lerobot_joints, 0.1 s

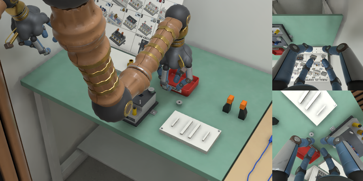R joints -14 13 1 90 0 -102 -85, 619 -115 109, 0 0 -100, -13 99 0, 34, tips 0 -27 179, 26 0 178, 0 26 179, -27 0 179. L joints 9 -37 3 144 3 -79 -48, 380 304 221, 46 7 -88, -72 61 -33, 50, tips 0 35 179, 35 0 179, 0 -35 179, -34 0 179. Torso joints 645. Base. Camera -348 -800 1102, 56 50 -66, 67 -74 0
{"right_j1.pos": -13.8, "right_j2.pos": 12.7, "right_j3.pos": 0.8, "right_j4.pos": 89.5, "right_j5.pos": -0.2, "right_j6.pos": -102.1, "right_j7.pos": -84.6, "right_grip.pos": 17, "right_thumb_x.pos": 0.0, "right_thumb_y.pos": -27.0, "right_thumb_z.pos": 179.2, "right_index_x.pos": 26.1, "right_index_y.pos": -0.3, "right_index_z.pos": 178.4, "right_middle_x.pos": 0.1, "right_middle_y.pos": 26.4, "right_middle_z.pos": 179.0, "right_ring_x.pos": -27.2, "right_ring_y.pos": 0.1, "right_ring_z.pos": 179.2, "left_j1.pos": 9.2, "left_j2.pos": -36.7, "left_j3.pos": 3.0, "left_j4.pos": 143.8, "left_j5.pos": 3.3, "left_j6.pos": -79.2, "left_j7.pos": -47.9, "left_grip.pos": 25, "left_thumb_x.pos": 0.0, "left_thumb_y.pos": 34.8, "left_thumb_z.pos": 179.2, "left_index_x.pos": 35.0, "left_index_y.pos": 0.0, "left_index_z.pos": 178.9, "left_middle_x.pos": 0.0, "left_middle_y.pos": -34.6, "left_middle_z.pos": 178.9, "left_ring_x.pos": -34.1, "left_ring_y.pos": 0.0, "left_ring_z.pos": 178.7, "t1.pos": 645.3, "forward.pos": 0.0, "left.pos": 0.0, "turn_left.pos": 0.0}

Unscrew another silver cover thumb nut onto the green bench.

{"right_j1.pos": -15.5, "right_j2.pos": 11.9, "right_j3.pos": 1.2, "right_j4.pos": 90.5, "right_j5.pos": -0.2, "right_j6.pos": -102.3, "right_j7.pos": -75.3, "right_grip.pos": 17, "right_thumb_x.pos": 0.0, "right_thumb_y.pos": -26.6, "right_thumb_z.pos": 178.7, "right_index_x.pos": 26.2, "right_index_y.pos": -0.3, "right_index_z.pos": 178.4, "right_middle_x.pos": 0.1, "right_middle_y.pos": 26.2, "right_middle_z.pos": 179.0, "right_ring_x.pos": -27.0, "right_ring_y.pos": 0.1, "right_ring_z.pos": 179.3, "left_j1.pos": 9.2, "left_j2.pos": -36.7, "left_j3.pos": 3.0, "left_j4.pos": 143.8, "left_j5.pos": 3.3, "left_j6.pos": -79.2, "left_j7.pos": -47.9, "left_grip.pos": 25, "left_thumb_x.pos": 0.0, "left_thumb_y.pos": 34.5, "left_thumb_z.pos": 178.3, "left_index_x.pos": 34.9, "left_index_y.pos": 0.0, "left_index_z.pos": 178.5, "left_middle_x.pos": 0.0, "left_middle_y.pos": -34.4, "left_middle_z.pos": 178.4, "left_ring_x.pos": -34.4, "left_ring_y.pos": 0.0, "left_ring_z.pos": 178.4, "t1.pos": 645.3, "forward.pos": 0.2, "left.pos": 0.0, "turn_left.pos": 0.0}
